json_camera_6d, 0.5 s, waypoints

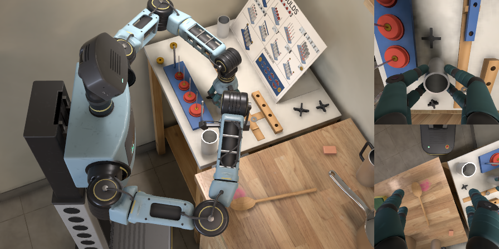R 124 62 1492, 0 53 85, -2 -85 53, 112, tips 19 -66 131, 19 66 131, -19 66 131, -19 -66 131. L 133 -92 1798, 0 53 85, 93 -32 20, 26, tips 19 21 131, 19 -22 131, -19 -22 131, -19 21 131. Base. Camera 1550, 0 -53 -85
{"right": {"position": [0.124, 0.062, 1.492], "rotation": [-1.000, 0.010, -0.012, -0.015, -0.847, 0.531], "gripper": 0.112, "thumb": [0.019, -0.066, 0.131], "index": [0.019, 0.066, 0.131], "middle": [-0.019, 0.066, 0.131], "ring": [-0.019, -0.066, 0.131]}, "left": {"position": [0.133, -0.092, 1.798], "rotation": [-0.378, -0.787, 0.487, 0.926, -0.319, 0.202], "gripper": 0.026, "thumb": [0.019, 0.021, 0.131], "index": [0.019, -0.022, 0.131], "middle": [-0.019, -0.022, 0.131], "ring": [-0.019, 0.021, 0.131]}, "base": [0.000, 0.000, 0.000]}

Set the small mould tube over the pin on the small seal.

{"right": {"position": [0.124, 0.062, 1.492], "rotation": [-1.000, 0.011, -0.011, -0.015, -0.848, 0.530], "gripper": 0.112, "thumb": [0.019, -0.066, 0.131], "index": [0.019, 0.066, 0.131], "middle": [-0.019, 0.066, 0.131], "ring": [-0.019, -0.066, 0.131]}, "left": {"position": [0.125, -0.108, 1.785], "rotation": [-0.378, -0.787, 0.487, 0.926, -0.319, 0.203], "gripper": 0.008, "thumb": [0.019, 0.014, 0.129], "index": [0.019, -0.012, 0.128], "middle": [-0.019, -0.012, 0.128], "ring": [-0.019, 0.010, 0.128]}, "base": [0.000, 0.000, 0.000]}
